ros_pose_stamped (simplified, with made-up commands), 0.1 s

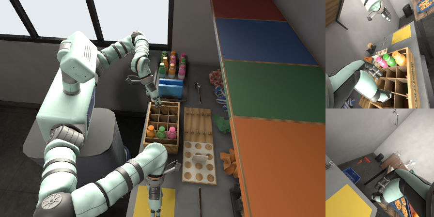R 441 -444 941, -2 -13 -99, -14 -98 13, 11, tips 13 27 105, 18 51 105, 3 52 105. L 445 28 955, 2 0 -100, -60 80 -1, 42, tips 13 -12 104, 18 -66 105, 3 -66 105. Base. Camera 449 -569 1645, 5 63 -77, 100 -6 1
right_pose: {position: {x: 0.4407, y: -0.4436, z: 0.9414}, orientation: {x: 0.995, y: -0.073, z: -0.006, w: 0.067}}
right_gripper: {position: 0.0113}
right_thumb: {thumb_x: 0.0126, thumb_y: 0.0272, thumb_z: 0.1046}
right_index: {index_x: 0.0176, index_y: 0.0507, index_z: 0.1052}
right_middle: {middle_x: 0.0032, middle_y: 0.0515, middle_z: 0.1047}
left_pose: {position: {x: 0.4454, y: 0.0277, z: 0.9553}, orientation: {x: -0.317, y: 0.948, z: -0.003, w: 0.009}}
left_gripper: {position: 0.0417}
left_thumb: {thumb_x: 0.0126, thumb_y: -0.0118, thumb_z: 0.1044}
left_index: {index_x: 0.0178, index_y: -0.0662, index_z: 0.1052}
left_middle: {middle_x: 0.0029, middle_y: -0.0661, middle_z: 0.1051}
base: {forward: 0.0000, left: 0.0000, turn_left: 0.000}

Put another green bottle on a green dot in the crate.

right_pose: {position: {x: 0.4408, y: -0.4437, z: 0.9413}, orientation: {x: 0.995, y: -0.073, z: -0.005, w: 0.068}}
right_gripper: {position: 0.0106}
right_thumb: {thumb_x: 0.0124, thumb_y: 0.0273, thumb_z: 0.1046}
right_index: {index_x: 0.0173, index_y: 0.0511, index_z: 0.1046}
left_pose: {position: {x: 0.4547, y: 0.0803, z: 0.9554}, orientation: {x: -0.317, y: 0.948, z: 0.002, w: 0.008}}
left_thumb: {thumb_x: 0.0127, thumb_y: -0.0119, thumb_z: 0.1044}
left_index: {index_x: 0.0177, index_y: -0.0665, index_z: 0.1051}
base: {forward: 0.0000, left: -0.0001, turn_left: 0.000}
